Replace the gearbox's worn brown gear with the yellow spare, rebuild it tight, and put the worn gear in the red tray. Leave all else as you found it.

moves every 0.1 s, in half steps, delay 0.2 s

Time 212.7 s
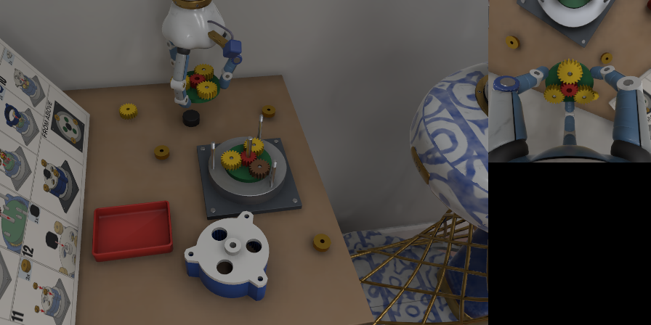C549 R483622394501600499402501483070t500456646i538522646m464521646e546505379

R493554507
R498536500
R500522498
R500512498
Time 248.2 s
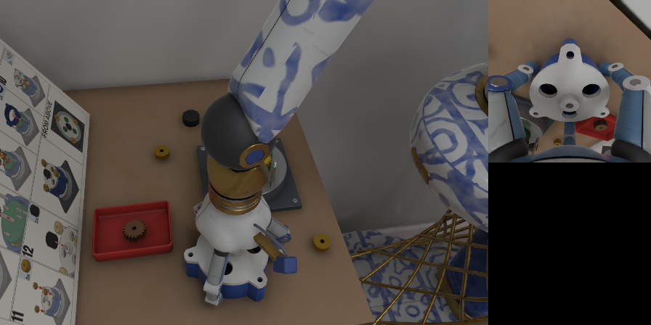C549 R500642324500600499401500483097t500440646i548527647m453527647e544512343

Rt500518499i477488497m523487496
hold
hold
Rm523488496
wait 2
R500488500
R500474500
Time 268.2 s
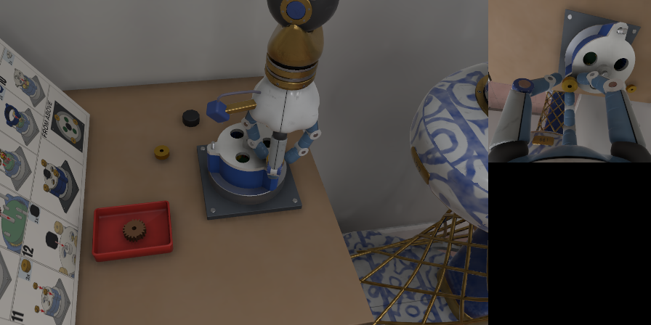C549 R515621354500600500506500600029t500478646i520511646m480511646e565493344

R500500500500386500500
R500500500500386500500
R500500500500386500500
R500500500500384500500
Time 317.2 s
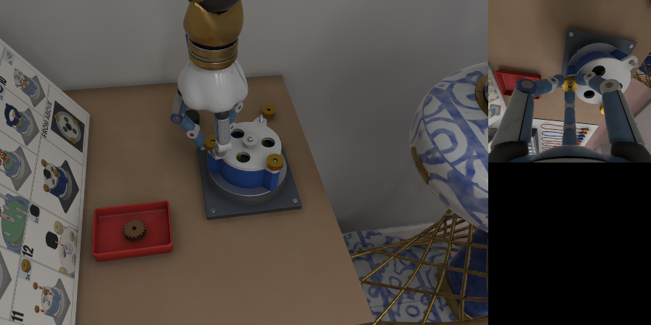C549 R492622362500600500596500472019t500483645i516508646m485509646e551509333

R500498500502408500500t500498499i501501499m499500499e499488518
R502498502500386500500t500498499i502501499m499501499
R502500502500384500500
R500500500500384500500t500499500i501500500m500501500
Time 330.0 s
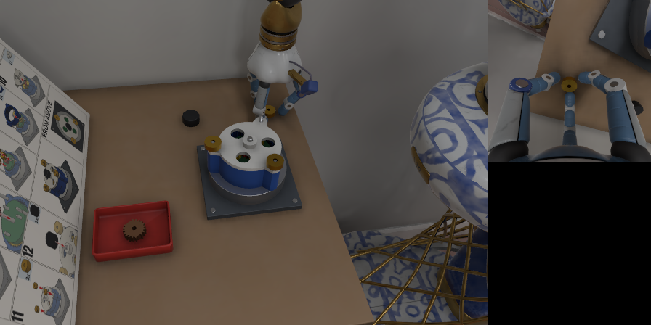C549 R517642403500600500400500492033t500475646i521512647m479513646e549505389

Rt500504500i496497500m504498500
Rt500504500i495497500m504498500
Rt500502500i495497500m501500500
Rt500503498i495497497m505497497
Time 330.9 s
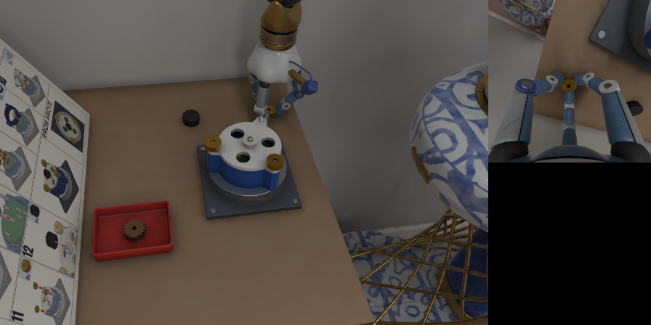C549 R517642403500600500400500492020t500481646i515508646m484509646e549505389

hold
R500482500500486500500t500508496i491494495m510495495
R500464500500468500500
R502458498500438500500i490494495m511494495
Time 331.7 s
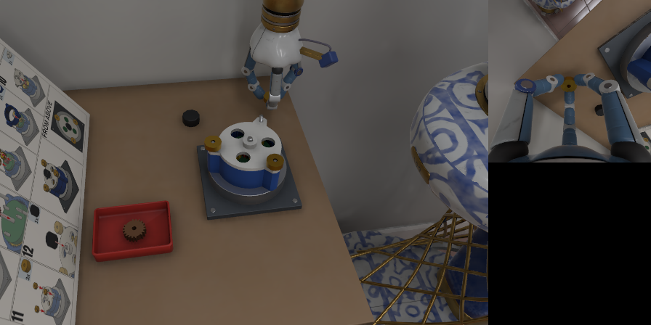C549 R517632402500600500420500440020t500481646i514508646m484509646e556499391

R495464481500398498500
R494464477500398498500
R495468472500400500500
R494472468500398500500
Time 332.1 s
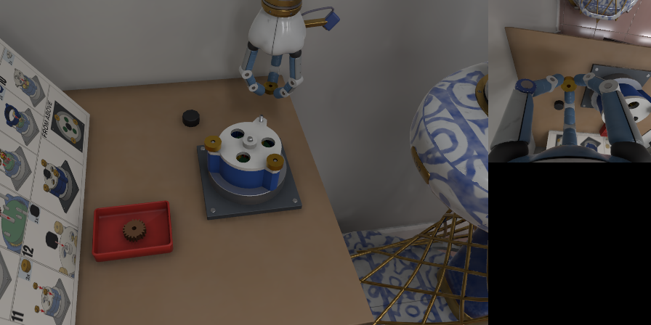C549 R516623398500600500487500401019t500481646i515508646m484509646e564495394

R492474467500398498500
R492478465500398498500
R491480463500398498500
R491484459500396498500
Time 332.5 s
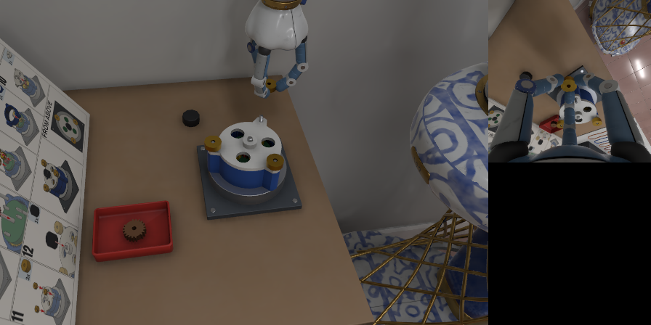C549 R514617391500600500561501421019t500481646i515508646m484509646e568493396

R491490459498398500500
R491500461498398500500
R492510465500404498500
R494516479500434498500e483526529
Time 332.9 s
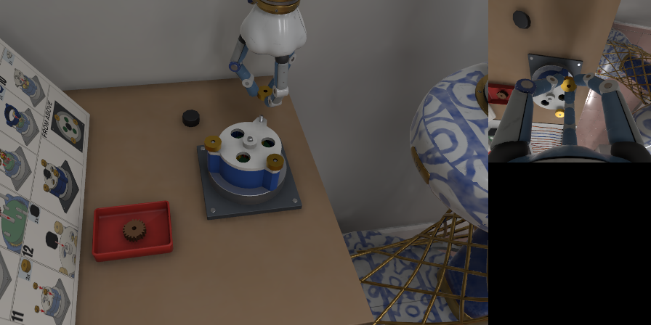C549 R512614382500600500599500488019t500481646i515508646m484509646e569494399

R499516492498468500500e489524532
R502510500m512492494e495514519
Re499504506
R500500498500500500500
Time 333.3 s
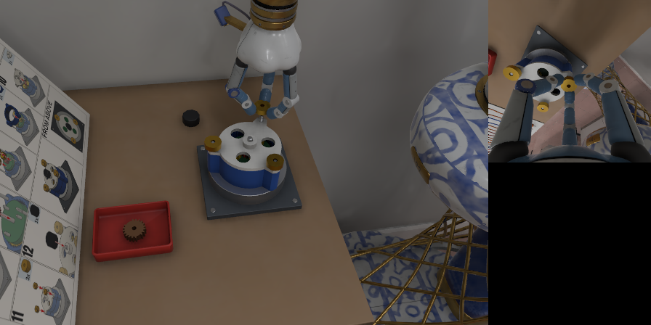C549 R511617378500600499595500530019t500481646i515508646m484509646e565499405

hold
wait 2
R502500500
R502502498
R500506498502500500500
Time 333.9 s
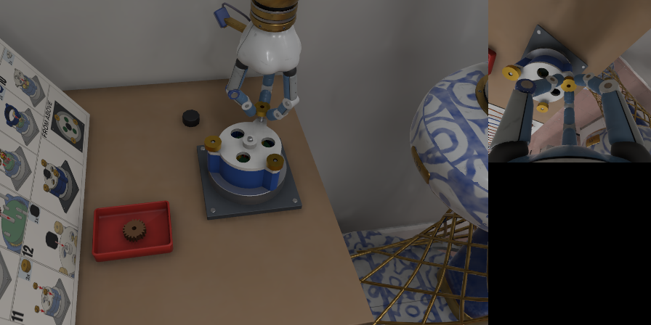C549 R511617377500600499595500531020t500481646i515508646m484508646e565500406

R500508500
R500508500
R500508500
R500508500
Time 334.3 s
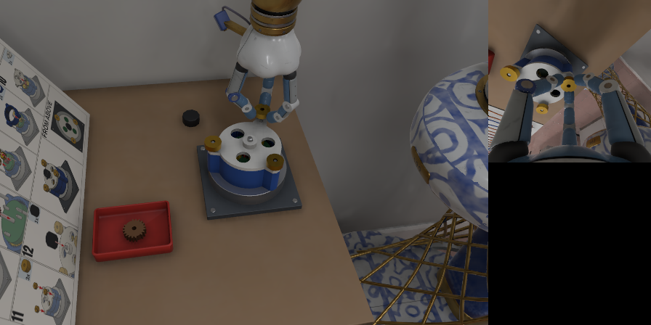C549 R511618377500600500595500531020t500481646i515508646m484508646e564500406

R500508500
hold
R500498500
hold
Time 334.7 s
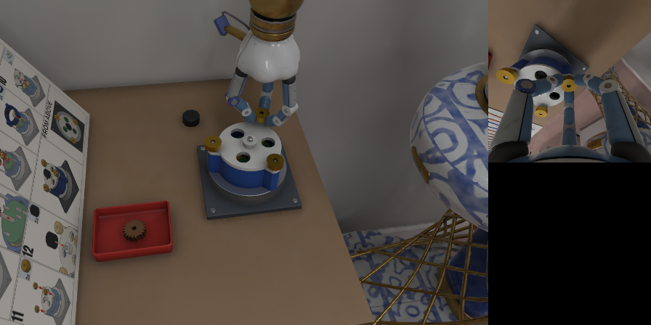C549 R511620377500600500595500531019t500481646i515508646m484508646e563501406

R500500500i489492494m512493493
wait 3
R500500500500550500500
R500500500500598502500
R500500500500614502500
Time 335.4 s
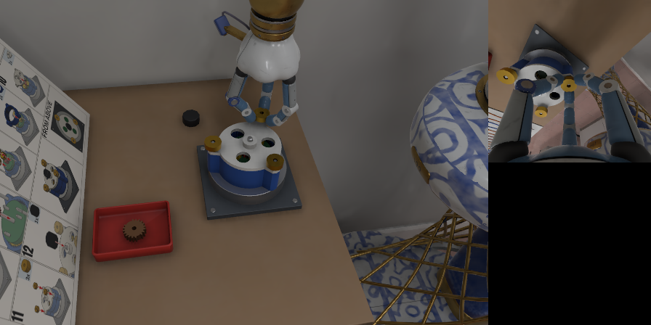C549 R511620377500600500595500530020t500481646i515508646m484508646e563501406

R498500502500616502500
R498500502500616500500
R498500502500616500500
R498498502500614500500
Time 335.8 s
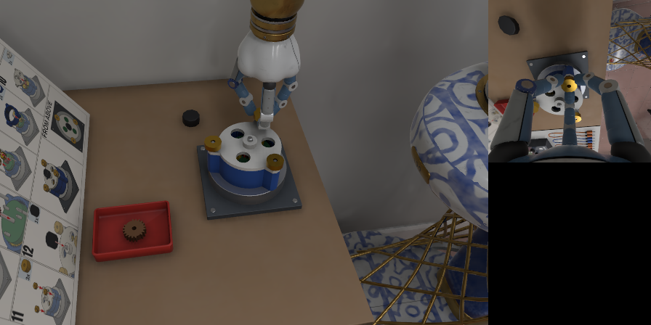C549 R511620377500600500587500451020t500481646i515507646m484509646e562497397

R500500502500614500500
R500500502500614502500
R500498502500614500500i487492493m511491494
R500500502500614500500
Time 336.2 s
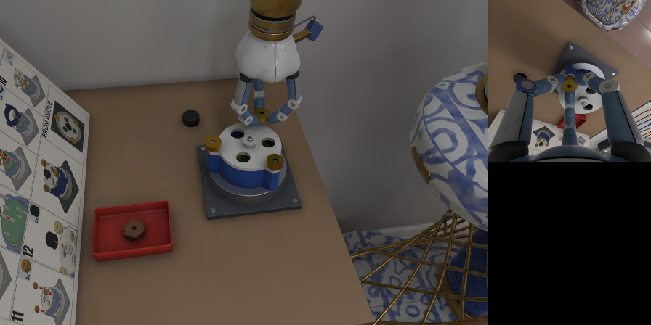C549 R511620377500600500517500401020t500482646i515508646m485509646e561494389

R500500502500616500500
R500498502500616500500
R500500502500614500500
R500500502500614500500
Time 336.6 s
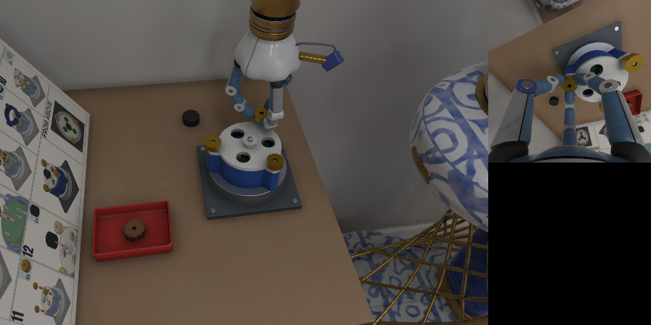C549 R511621377500600500434500425020t500482646i516508646m484509646e561493381

R502500502500614500500
R502500502500614500500
R502500500500614500500
R500500500500614500500
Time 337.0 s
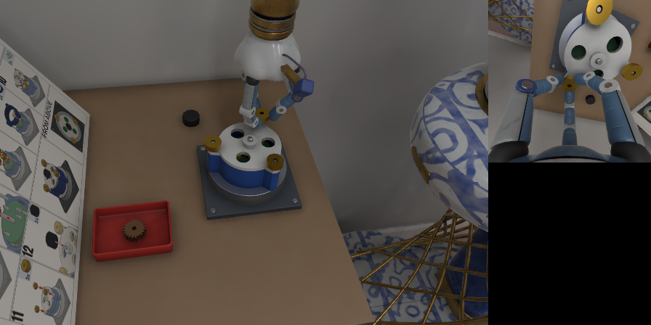C549 R511621378500600500401500515019t500482646i516508646m485509646e560492374

R500500500500614500500i486493493
R500500500500616500500
R500500500500614500500
R500500500500614500500
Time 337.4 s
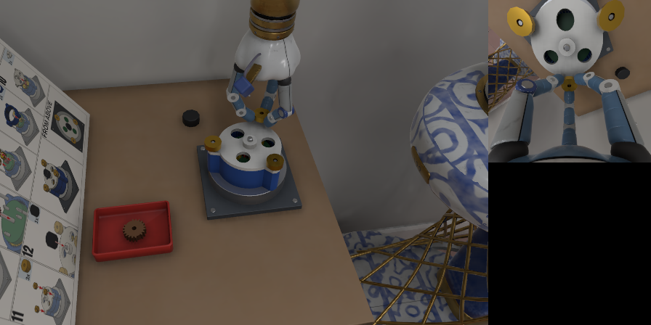C549 R511621378500600500449500586019t500481646i516508646m485508646e559492367

R500500500500614500500
R500500500500614500500
R500500500502612500500
R500500500502614500500
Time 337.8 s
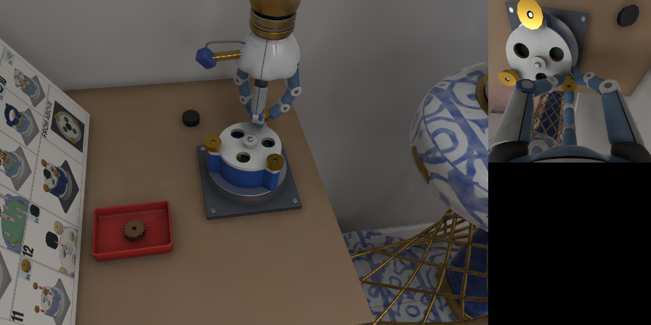C549 R511621378500600500535500594019t500481646i515508646m484508646e558493360

R500500500500616500500
R500500502500614500500
R498500500500614500500
R498500500500614500500t500510495i487493493m512495494
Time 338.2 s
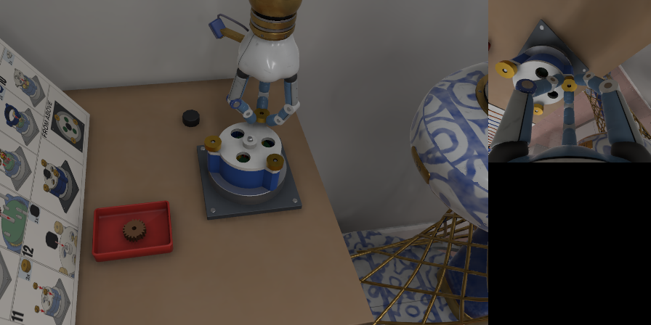C549 R511621378500600500595500532019t500481646i515508646m484507646e558496351

R500500502500608500500t500508497i490495495m509496496
R500502502500572500500t500502499i496498499m503498499
R500500502500524500500t500499500i501500500m500499500e497510482
R500500502500460500500t500498500i501500500m499500500
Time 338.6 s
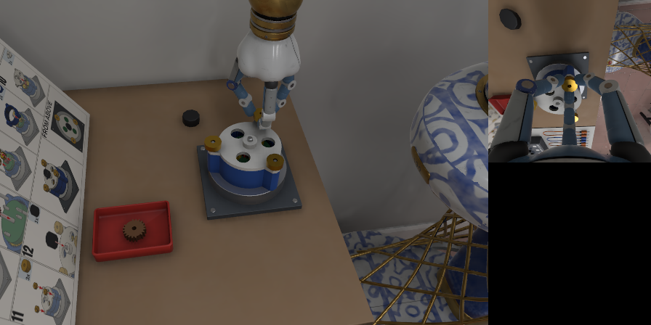C549 R511621378500600500588500453020t500482646i515509646m484509646e557499342

R500502500500408500500t500498500i502500499m499500499
R500500502500388500500t500497500i502500499m499501499
R500498500500382500500t500498500i502500500m498501500
R500500500502382500500m499501500
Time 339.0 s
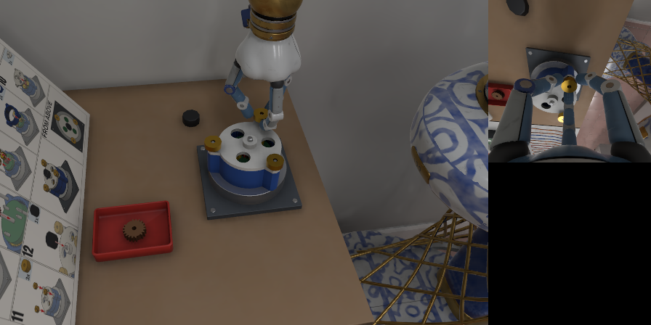C549 R511621378500600500600500491024t500479646i517509646m482509646e556499344

R500500500500384502500i502501500
R500498500500384500500i502502500m499501500
R500498500500384500500t500499500m499502500
R500500500500384500500
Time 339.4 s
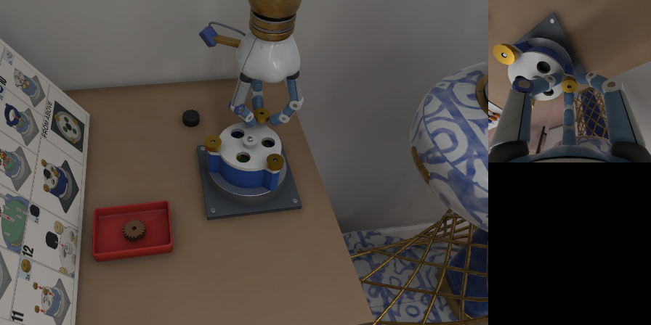C549 R511621378500600500577500564027t500478646i519510647m481510646e557495352

R500500502500384500500
R500500500500384500500
R500498500500384500500t500500501m500500501
R500498500500386500500
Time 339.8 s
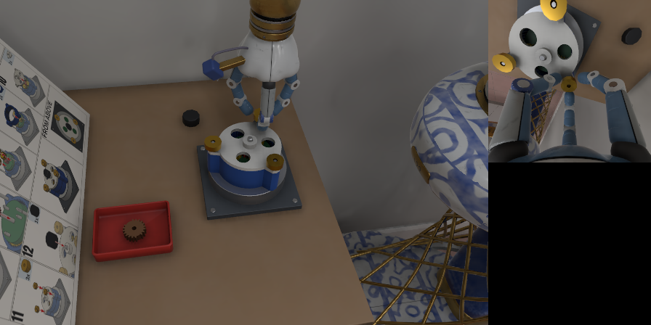C549 R511621378500600500486500599030t500477646i520511647m480511646e558493360

R500500500500384500500
R500500500500384498500
R500500500500386498500
R500500500500386500500
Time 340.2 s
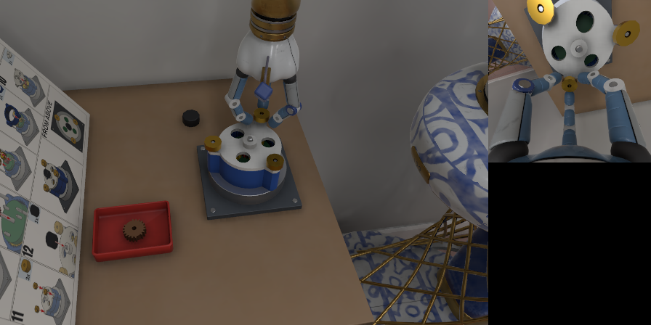C549 R511621378500600500414500551031t500477647i520511647m480512647e559492367

R500500500500384500500
R500498500500384498500
R500500500500386498500e503504540
R500500500500384500500
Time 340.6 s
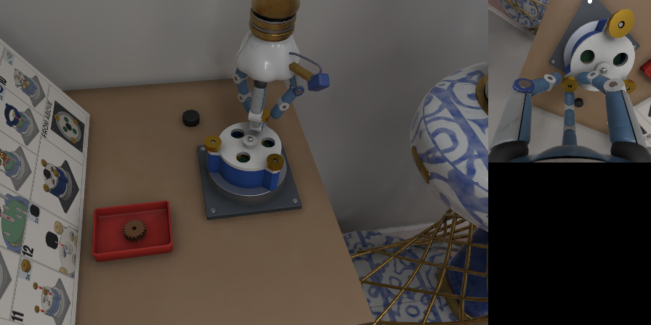C549 R511621377500600500406500465030t500477647i520511647m480511647e560492375

R500500500500384500500
R502500500500384498500
R500500500500386498500
R500500500500386500500
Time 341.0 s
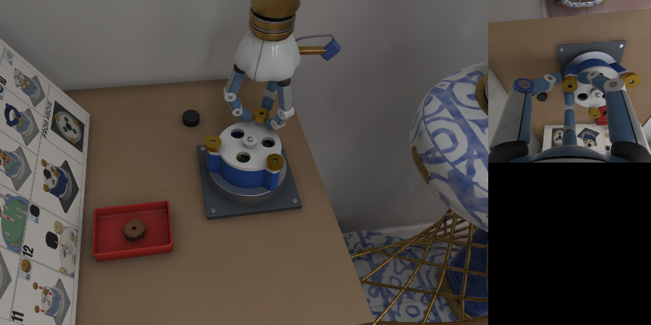C549 R511621377500600500469500405030t500477647i520511647m480511647e561493383

R500500500500386500500
R502500500500384500500
R502500500500384500500
R500500500500384498500
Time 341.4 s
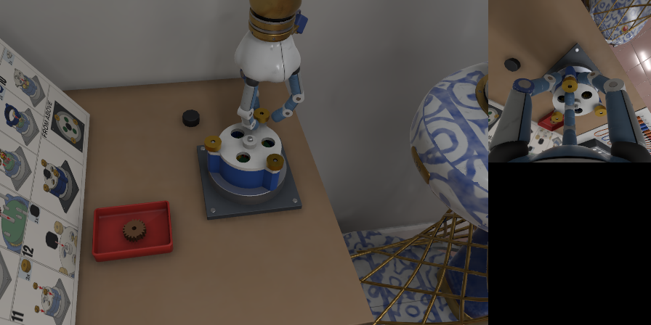C549 R511621377500600500555500416030t500477647i520511647m480511647e561495390

R500500500500386498500t500504500i498499500m503498500
R500502500500386500500t500506500i496498500m505497500
R502500500500392500500t500506500i496498500m505497500
R502500500500434498500t500501499i496498500m506497499
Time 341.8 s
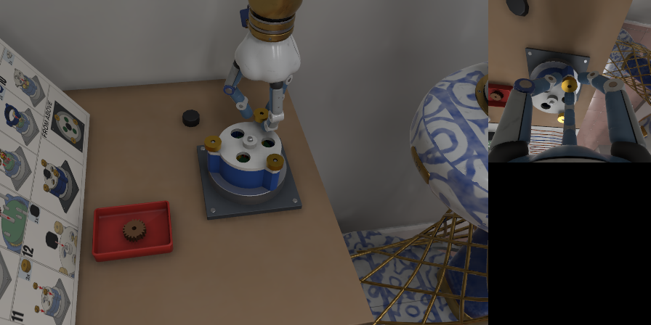C549 R511621377500600500600500490027t500479647i520511647m481511647e562498399

R500500502500478500500i496498500m501500499
Rt500503499i499499500m503500499
Rt500508498i495497497m509497496
R500500500500508500500t500511496i491494495m513494494
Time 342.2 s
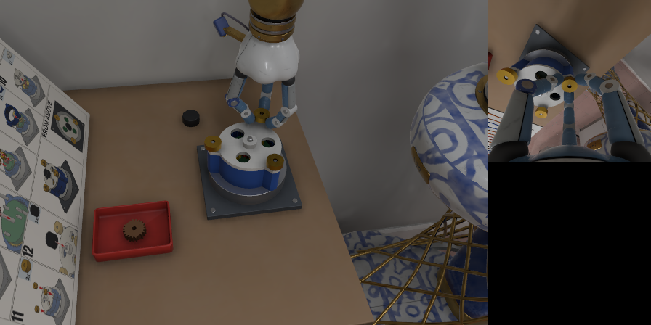C549 R511621377500600500595500531022t500480647i516509647m482508647e562500404

R500500500500550500500i490494495m514494494
R500500502500594500500t500511495i489493494m514493493
R500500502500612500500i487493493m514492493
R500498502500616502500t500512495i486493493m515491492
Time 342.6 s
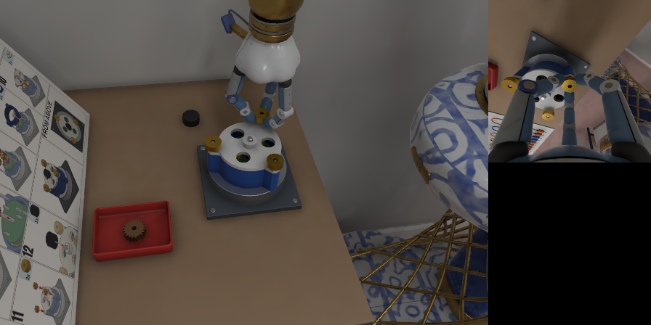C549 R511621377500600500600500505020t500482647i516509646m484508647e562499402

R500498502500618502500
R502498500500618500500
R500498500500616500500
R500498502500614500500
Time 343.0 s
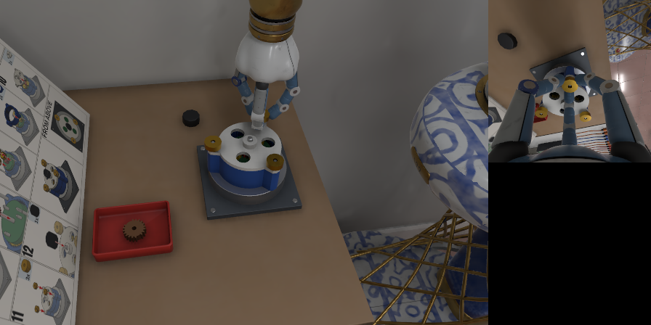C549 R511621377500600500567500426019t500483647i515509646m484508647e562496394

R502498500500614500500
R500498500500616500500
R500498500500616500500
R500498500500614502500
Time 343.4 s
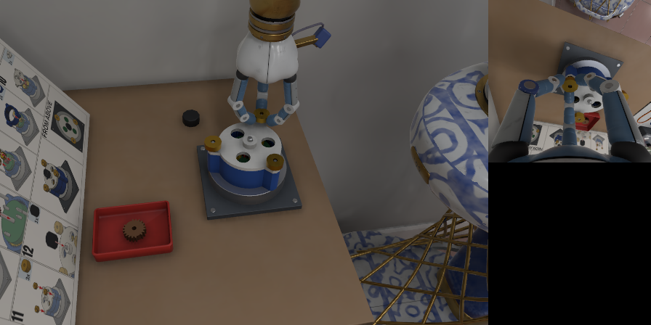C549 R511621377500600500484500401019t500483647i516509646m484508647e561494386

R500498500500614502500
R500498500500614500500
R500498500500614500500
R500498500500616500500
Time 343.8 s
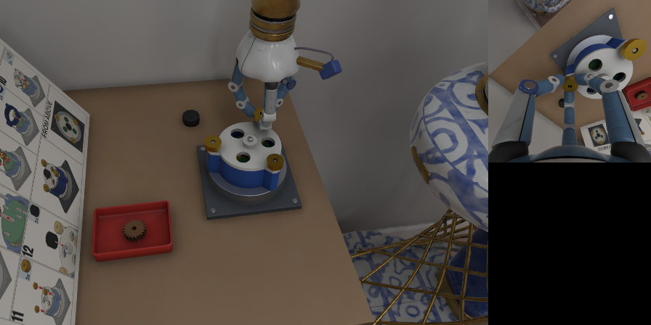C549 R511621378500600500413500450019t500483647i516509647m485508647e560492378

R500498498500616500500
R500498500500616500500
R498498500500616500500
R498498500500614500500i485492492m514493493
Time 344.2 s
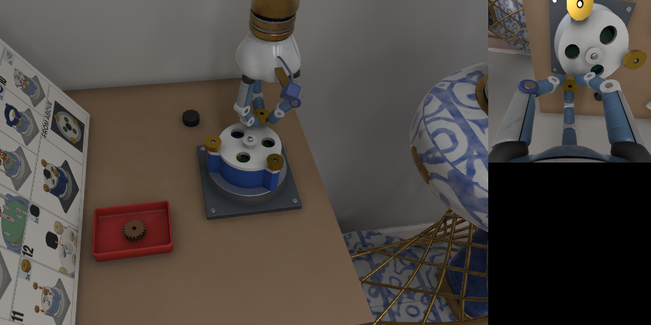C549 R511621378500600500407500536019t500483647i516509647m485508647e560492371

R498498500500612502500
R498498500500614502500
R498498500500616500500
R498498500500614500500
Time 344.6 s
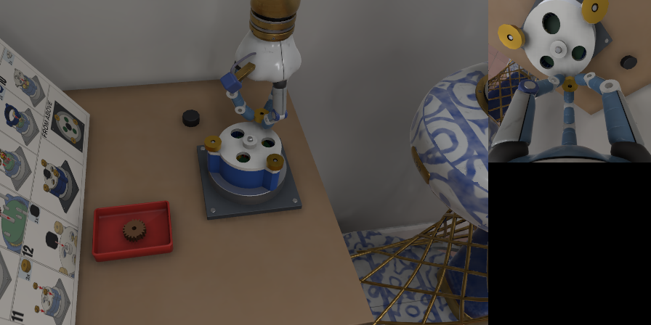C549 R511621377500600500469500595019t500483647i516509646m484508647e559493364

R498498502500614500500
R500498502500616500500
R500498502502616500500
R500498502500616500500
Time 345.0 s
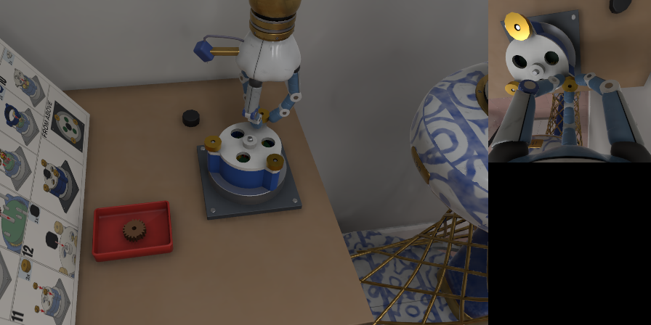C549 R511621377500600499554501584019t500483647i516509646m484508647e558494356

R500500502500614500500
R500498502500614498500
R500498502500614498500
R502500502500608500500t500508496i489494494m511494494
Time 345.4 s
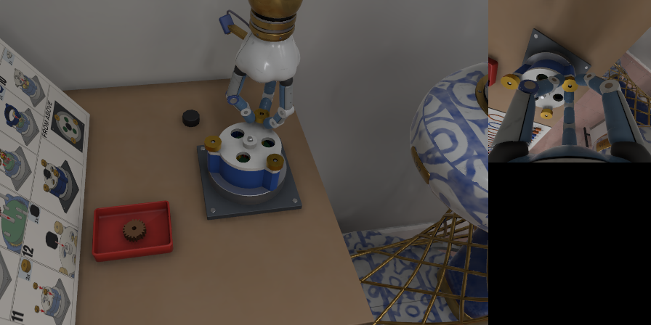C549 R511621378500600500600500510019t500483647i516509646m484508647e557497348

R502498502500570500500t500503499i496498498m504498498
Rt500499500i501500500m499500500e497510480
R500500500502460500500t500499500i501501500m499501500
R500500500502406500500t500498500i502501500m499501500
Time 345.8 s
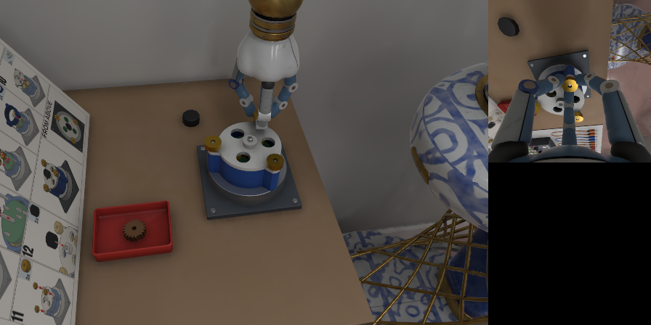C549 R511621378499600500586500449020t500482647i516509646m484508647e556501340

R502498502500386500500t500498500m499502500
R500498502500384500500t500495500i504501500m497503500
R500500500500384500500t500496499i503501500m497502499
R500500498500384500500i502501500m499502499
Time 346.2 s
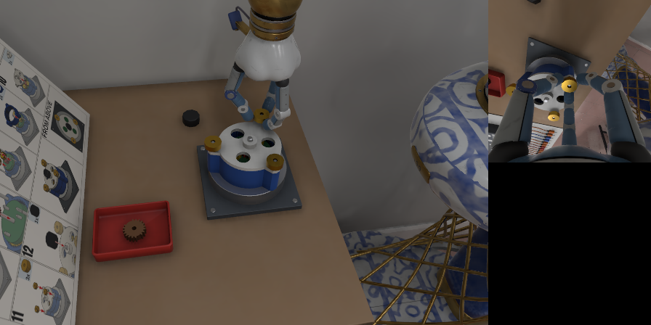C549 R511621378500600500599500514026t500479647i518511647m481510647e556499344

R500498500500384500500
R500498500500386500500
R500500500500384502500t500501500
R500500500500384500500
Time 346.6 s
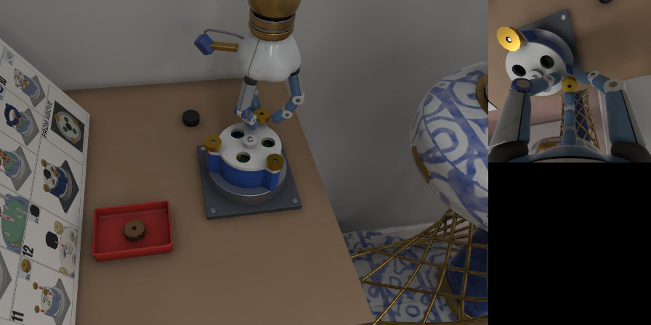C549 R511621378500600500560500580031t500476646i521512647m480512647e557495353

R500498502500384500500
R500500500500386500500
R500500500500386500500
R500500500500386500500
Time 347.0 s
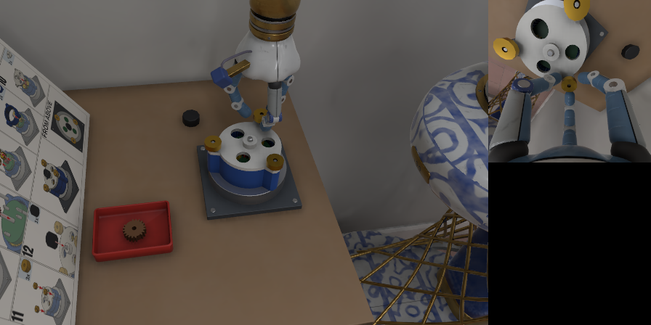C549 R511621378500600500475500597031t500477646i521512647m480512646e558493361

R500498500500384498500
R500498500500384498500
R500500500500384500500
R500500500500386500500
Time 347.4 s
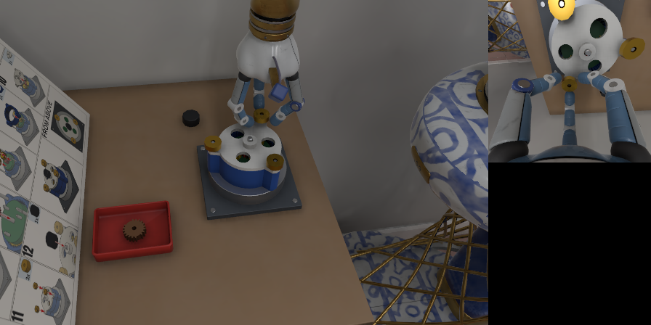C549 R511621377500600500405500530031t500477646i521512647m480512646e559492368

R500500500500384500500
R500500500500384498500
R502500500500386498500
R500500500500386500500
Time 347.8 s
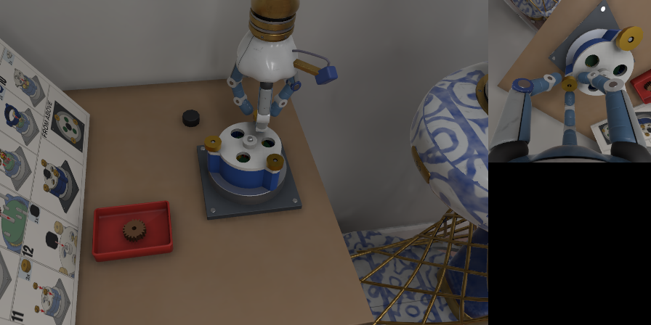C549 R511621377500600500417500444031t500477646i521512647m480512646e560492376

R500500500500386500500
R500500500500386500500
R500500500500384500500e503510542
R502500500500386498500
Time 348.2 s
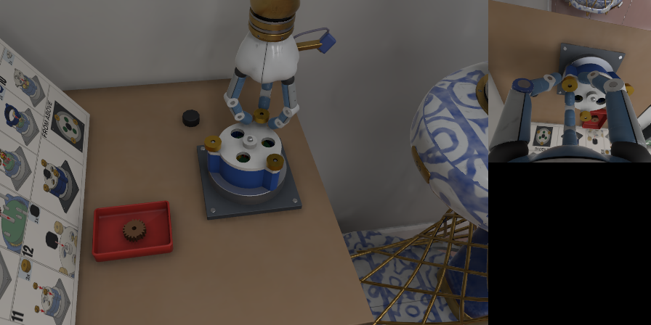C549 R511621377500600500480500402031t500477646i521512647m480512646e560493383

R502500502500386498500
R500502500500384500500
R500502500500384500500
R500500500500384500500t500502500i497499500m502498500
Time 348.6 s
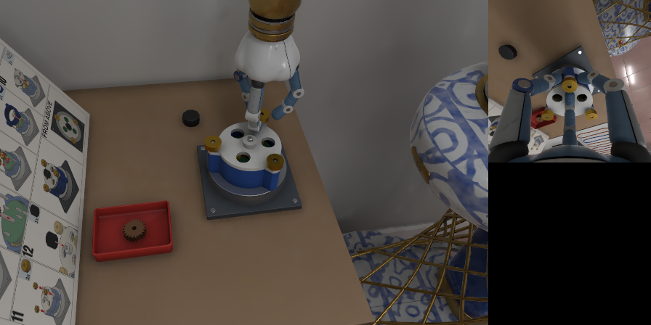C549 R511621377501600500572500430031t500477646i521512647m480512646e561495392

R500500500500384500500t500505500i495497500m504497500
R502500500500394498500
R500500500500434500500t500505500i495497500m504498500
R500500500t500499500i495497500m501500500
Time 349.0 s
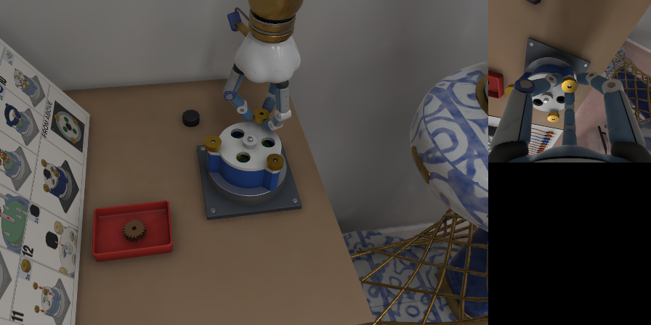C549 R511621377500600500599500512024t500480647i518510647m482510647e562498400

R502500500500498500500t500502499i497498498m504498498
Rt500506497i492495495m509496495
R500500500500508500500t500511495i489494493m513494493
R500500500500550500500t500512495i487492493m515493493
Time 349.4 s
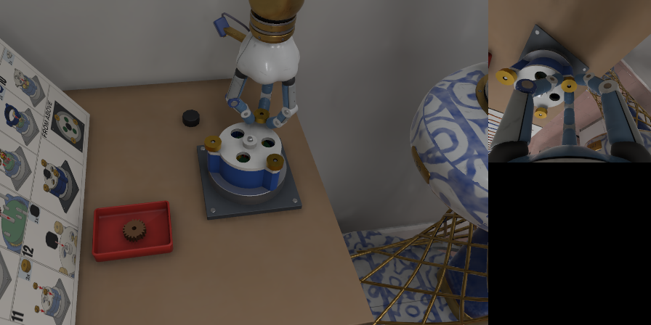C549 R511621377500600500595500531022t500480647i515509647m483509647e562500403

R500500500500594500500i487492493
R500498500500612502500t500512495i485492492m515491493
R500498500500614502500t500513494i483491490m516490491
R500498500500616502500t500515493i481490489m518489489
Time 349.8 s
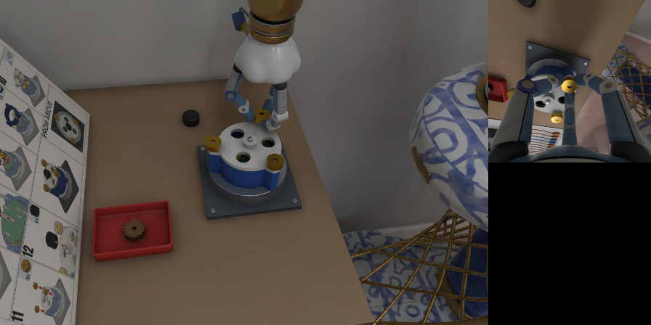C549 R511621377500600500600500494019t500482646i515508646m484509646e561498399

R498498500500614500500t500516492i480490488m519489488
R500498500500614500500
R500498500500614502500
R500498500500616502500
